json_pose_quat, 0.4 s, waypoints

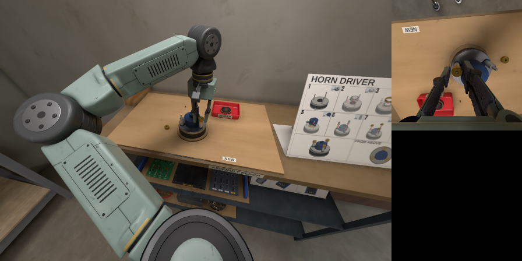R 637 -13 116, -1 0 -100, 27 96 0, 27. Base. Camera 237 1 437, 71 1 -70, 2 -100 0
{"arm": {"position": [0.637, -0.013, 0.116], "rotation": [0.002, -0.134, -0.991, 0.001], "gripper": 0.027}, "base": [0.000, 0.000, 0.000]}

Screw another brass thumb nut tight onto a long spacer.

{"arm": {"rotation": [0.002, 0.287, -0.958, 0.001]}, "base": [0.000, 0.001, 0.000]}
